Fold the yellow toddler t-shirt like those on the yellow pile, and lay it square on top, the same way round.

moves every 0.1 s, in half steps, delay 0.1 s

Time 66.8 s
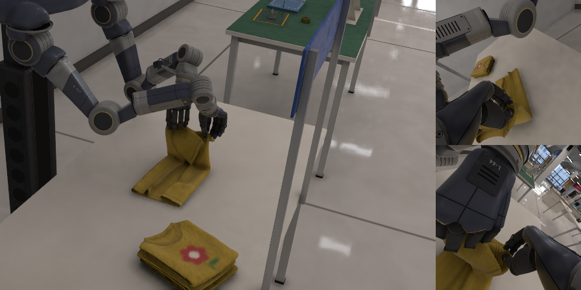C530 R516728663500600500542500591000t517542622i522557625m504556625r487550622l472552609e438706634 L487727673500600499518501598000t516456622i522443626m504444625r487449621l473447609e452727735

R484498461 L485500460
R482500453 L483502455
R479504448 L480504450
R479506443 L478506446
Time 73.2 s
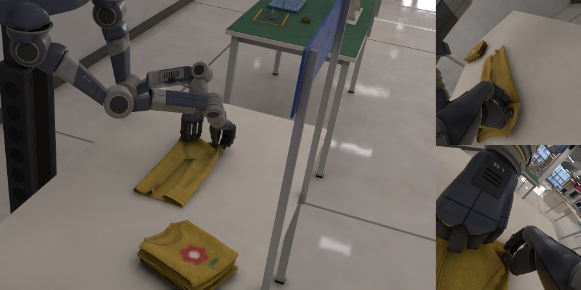C530 R527754693500600500542500591000t517542622i522557625m504556625r487550622l472552609e444699651 L500753702500600499517500598000t516456622i522443626m504444625r487449621l473447609e440732745

hold
hold
R497498504t501519492i498487495m500494498r500503500l500503500 L499498503t502481491i498514494m501505498r500498501l499498500
R496496506t499502499i498500499m500506500r500508500l499510501 L499498507t500499498i499500498m500494500r499487502l499492501
R496494506t498481502i499516500m500517500r500524500l500519501 L502496508t499520502i499485500m500486500r500476501l498478501
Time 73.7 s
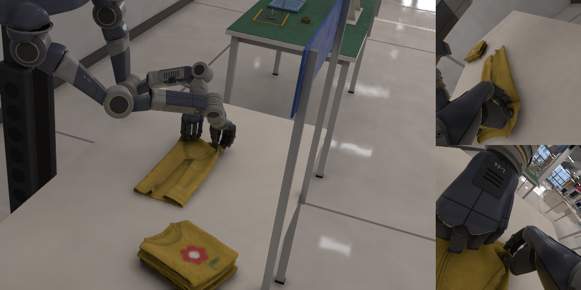C530 R527754694500600500542500591000t517542622i522558625m504557625r487553622l472555610e444699651 L500753703500600499517500598000t516456622i522442625m504443625r487446622l472445610e441732745

R498494505t498474502i499519500m500521500r500521500l500523500 L502494508t499528502i499481500m500482500r501480500l500479501
R499492503t499472502i500520500m500518500r501514500l501515500 L501492506t500531502i500479500m500483500r501489499
R497490499t499485501i500510500m500509500r500510499l501510499 L499492503t500516501i500490500m500489501r500492499l502491499
Rt500495500l501505499 L498494501t500505501i500497500l501494499
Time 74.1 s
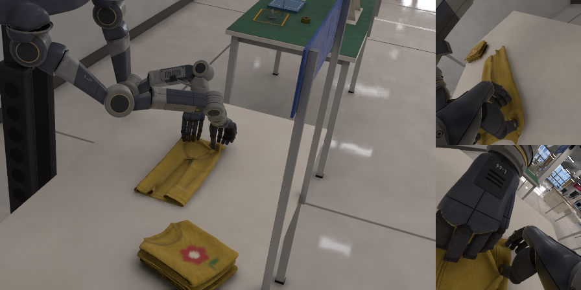C530 R527752694500600500542500591049t515515624i521578625m504578625r488574622l472577610e444699652 L501752704500600499517501598049t515486624i521421625m504423625r488426622l472424610e441732745

Lt500499500
Rt500501500i500499500 Lt500498500l500498499
Rl500501500
hold
R497496499t500505500i500496500m500496500r500496500l500496500 Lt500496500i500504500m500504500r500504500l500503500
R497490495500504500500i500495500m500495500r500495500 L497492499500496500500t500492499m500503499l500504500
